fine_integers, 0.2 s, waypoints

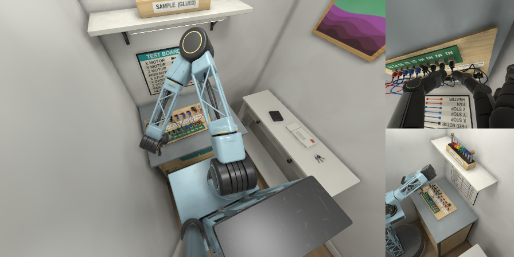R 491 203 104, 55 -22 -80, 38 93 0, 12, tips 0 -19 176, 30 125 157, 0 16 178, -30 123 159. Base. Camera 5 178 899, 50 -20 -84, -37 -93 0
49104,20332,10375,4790,24646,-1606,1211,0,-1903,17616,3034,12467,15678,0,1637,17764,-3034,12268,15886,0,0,0

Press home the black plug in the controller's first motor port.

49465,20556,9256,4389,24525,-1536,1216,0,-1899,17561,3034,12406,15667,0,1668,17776,-3034,12518,15704,14,-10,0
